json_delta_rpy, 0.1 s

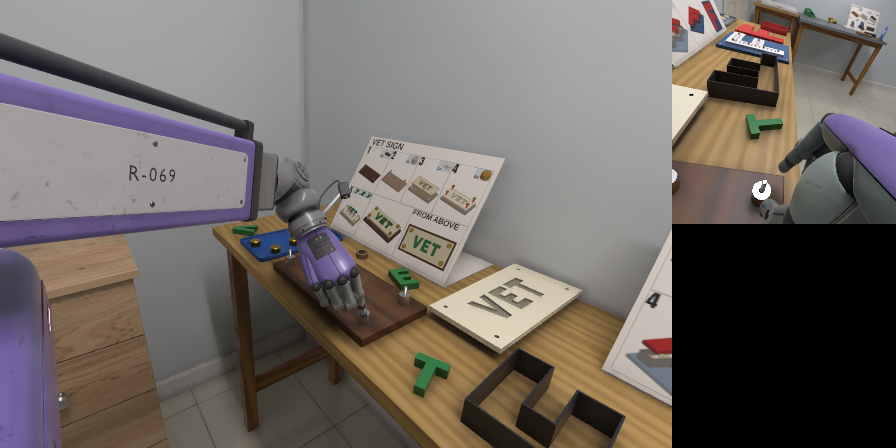R 524 129 66, 36 -13 -92, -34 -94 0, 15, tips 15 24 122, 15 71 123, 7 37 86, -9 31 78, -18 32 70. Base. Camera 186 -230 391, 59 73 -36, 78 -62 2

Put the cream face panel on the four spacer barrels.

{"arm": {"grip": 0.20, "thumb": {"thumb_x": -0.8, "thumb_y": -3.1, "thumb_z": 1.0}, "index": {"index_x": 0.1, "index_y": 5.6, "index_z": -0.1}, "middle": {"middle_x": -1.0, "middle_y": 1.9, "middle_z": 5.0}, "ring": {"ring_x": 0.3, "ring_y": 0.0, "ring_z": 2.3}}}
